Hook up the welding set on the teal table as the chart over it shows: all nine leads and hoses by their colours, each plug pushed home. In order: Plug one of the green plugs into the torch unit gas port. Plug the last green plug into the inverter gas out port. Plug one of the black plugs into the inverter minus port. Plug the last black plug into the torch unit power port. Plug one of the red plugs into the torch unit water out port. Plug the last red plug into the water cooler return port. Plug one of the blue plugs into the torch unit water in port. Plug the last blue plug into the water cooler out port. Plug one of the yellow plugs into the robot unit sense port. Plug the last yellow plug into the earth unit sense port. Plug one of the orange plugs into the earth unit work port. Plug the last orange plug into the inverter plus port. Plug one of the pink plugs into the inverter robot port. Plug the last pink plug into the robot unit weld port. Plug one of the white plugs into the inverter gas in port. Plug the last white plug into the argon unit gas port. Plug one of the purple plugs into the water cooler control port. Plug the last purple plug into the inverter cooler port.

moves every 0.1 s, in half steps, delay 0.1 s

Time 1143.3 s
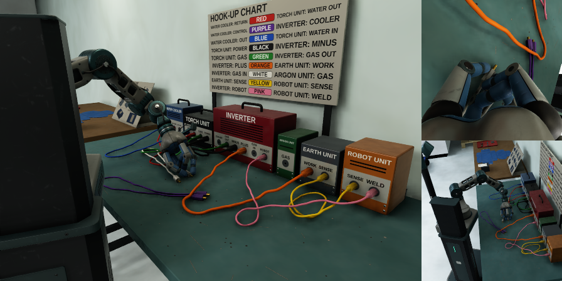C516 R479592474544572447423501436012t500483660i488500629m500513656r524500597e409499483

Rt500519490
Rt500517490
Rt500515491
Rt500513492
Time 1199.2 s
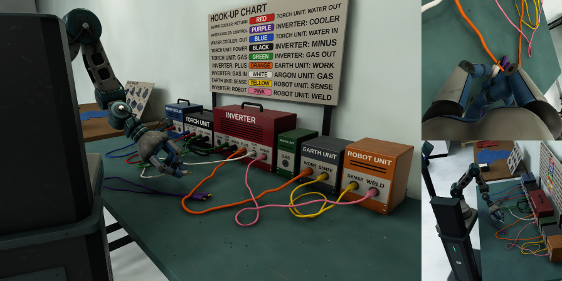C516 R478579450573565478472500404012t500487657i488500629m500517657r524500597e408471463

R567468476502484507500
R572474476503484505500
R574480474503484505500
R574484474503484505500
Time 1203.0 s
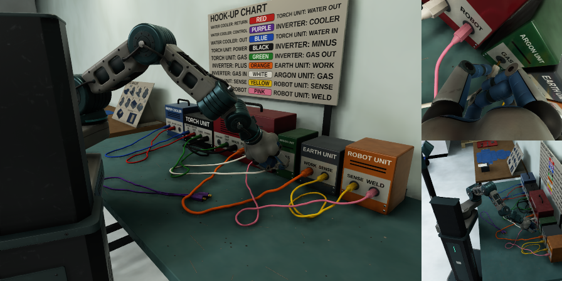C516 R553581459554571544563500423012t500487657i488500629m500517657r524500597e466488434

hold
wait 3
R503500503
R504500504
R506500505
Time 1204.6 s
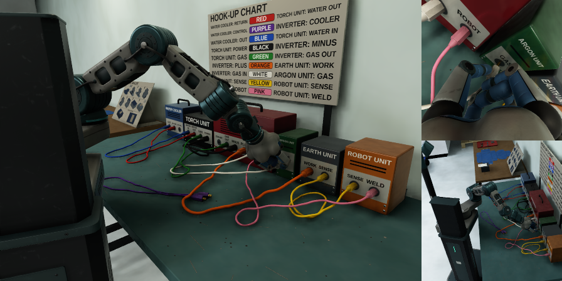C516 R555581460555571544563500422012t500487657i488500629m500517657r524500597e467489435

hold
hold
hold
hold
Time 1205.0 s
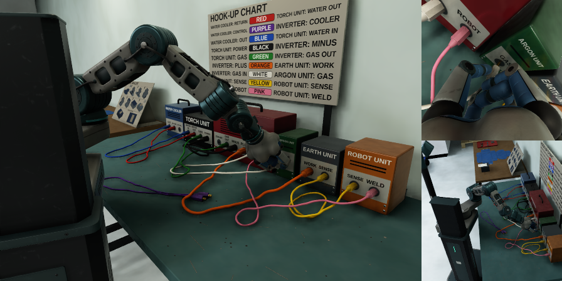C516 R555581460555571544563500422012t500487657i488500629m500517657r524500597e467489435

R506500502
R509500505
R510500506
R509498508
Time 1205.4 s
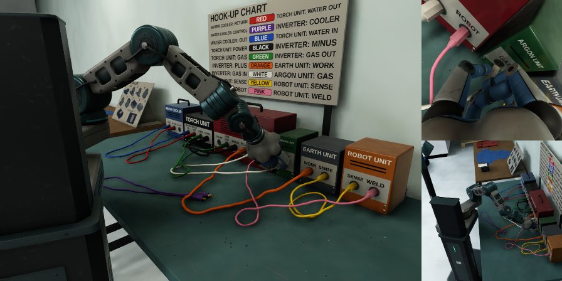C516 R555581460554571544563500422011t500487657i488500629m500517657r524500597e467489435

R509498511
R508498509
R506498508
hold
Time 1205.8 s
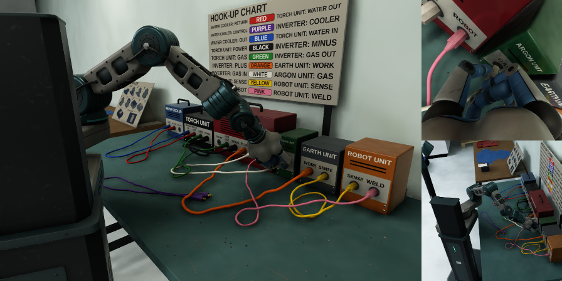C516 R556581461554571544563500422011t500487657i488500629m500517657r524500597e468489436

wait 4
R503498503
R501500501
R501500501
hold
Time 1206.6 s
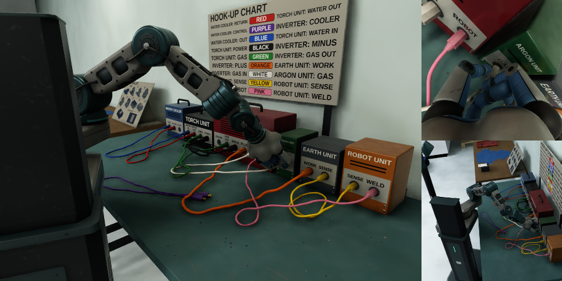C516 R556581461554571544563500422011t500487657i488500629m500517657r524500597e468489436

hold
Rt500493499m500505500
hold
Rt500493498m500505499
Rt500492500m500504500
Rt500496501m500501500
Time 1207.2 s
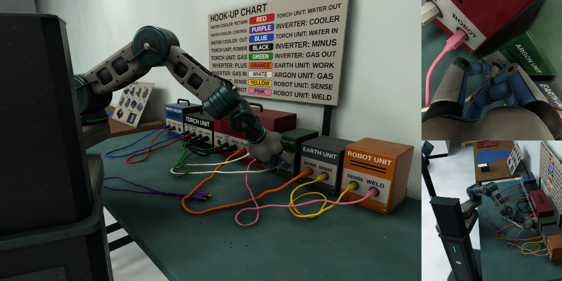C516 R557581462555571544563500422022t500481656i488500629m500522657r524500597e468490436

Rt500499502m500500501
hold
hold
hold
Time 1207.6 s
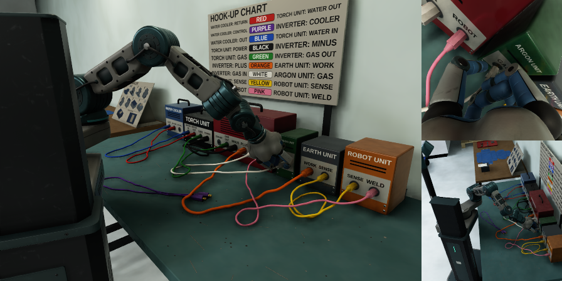C516 R557581462555571544563500423026t500477657i488500629m500523657r524500597e468490436

hold
R494496495497500503500
R488494492496500504500
R485498490493498507500
R487506491494498510500
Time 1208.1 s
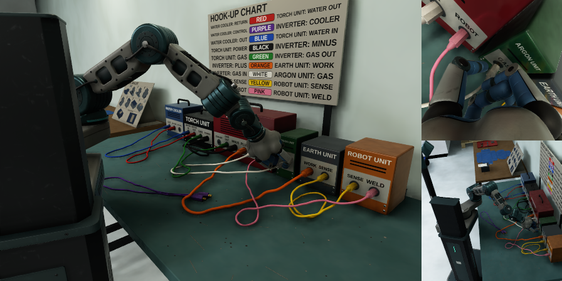C516 R554580460552574543564500423026t500477657i488500629m500523657r524500597e467488436

R491510492496500504500
R493512493503500497500
hold
hold
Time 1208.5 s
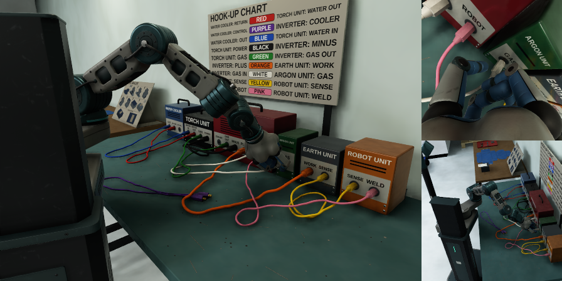C516 R553582459552574543564500423026t500477657i488500629m500523657r524500597e467488435

R500500500
hold
hold
Rt500507501m500493499
hold
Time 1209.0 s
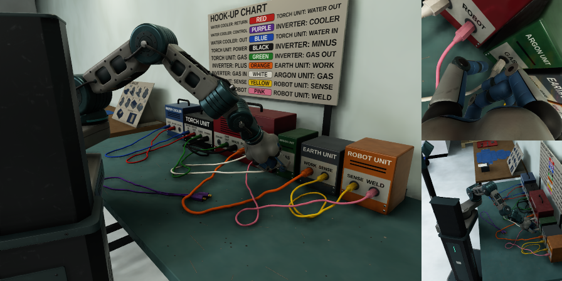C516 R553582459552574543564500423026t500478657i488500629m500522657r524500597e467488435

Rt500508501m500492498
Rt500508499m500492497
Rm500492497
Rt500504499m500492498
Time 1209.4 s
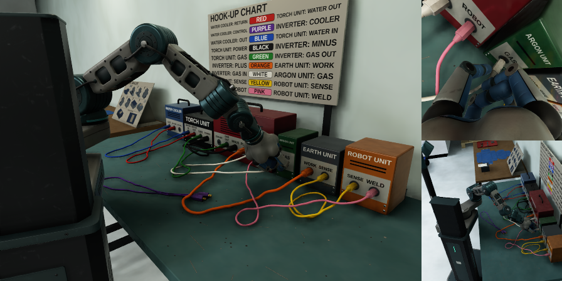C516 R553582459552574543564500423008t500488658i488500629m500515656r524500597e467488435

Rt500505498
Rt500507498
Rt500509496
Rt500511495
Rt500511494
Rt500511494
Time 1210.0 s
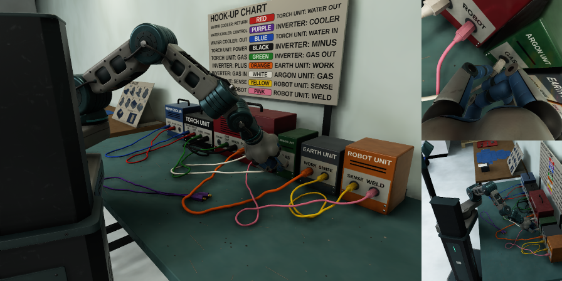C516 R553582459551574543564500423005t500490658i488500629m500514657r524500597e467488435

hold
hold
R506498502
R510498504
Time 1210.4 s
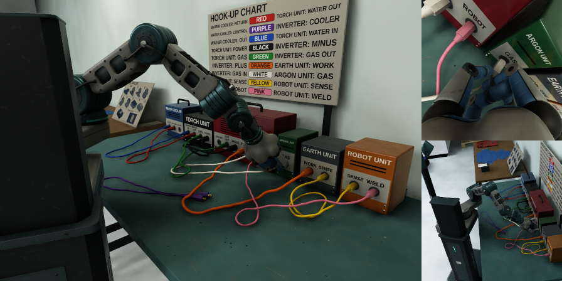C516 R553582459551574543564500423005t500491658i488500629m500515657r524500597e467488435

R510498506
R513498509
R513496512t500498500
R515496513t500497500
